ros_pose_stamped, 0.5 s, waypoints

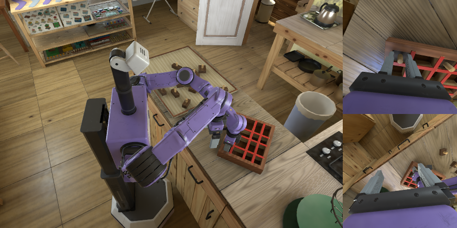R 392 -160 336, 0 0 -100, 0 100 0, 94. L 547 -61 71, 0 0 -100, 55 84 0, 33. Base. Camera 180 -664 1067, 6 66 -75, 100 -10 0
right_pose: {position: {x: 0.3925, y: -0.1605, z: 0.3361}, orientation: {x: 0.000, y: 1.000, z: 0.000, w: 0.000}}
right_gripper: {position: 0.0940}
left_pose: {position: {x: 0.5470, y: -0.0613, z: 0.0713}, orientation: {x: -0.286, y: -0.958, z: -0.001, w: 0.001}}
left_gripper: {position: 0.0335}
base: {forward: 0.0000, left: 0.0000, turn_left: 0.000}

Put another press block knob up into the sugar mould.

right_pose: {position: {x: 0.3923, y: -0.1607, z: 0.3361}, orientation: {x: 0.000, y: 1.000, z: 0.000, w: 0.000}}
left_pose: {position: {x: 0.5431, y: -0.0547, z: 0.1011}, orientation: {x: -0.285, y: -0.958, z: -0.001, w: 0.001}}
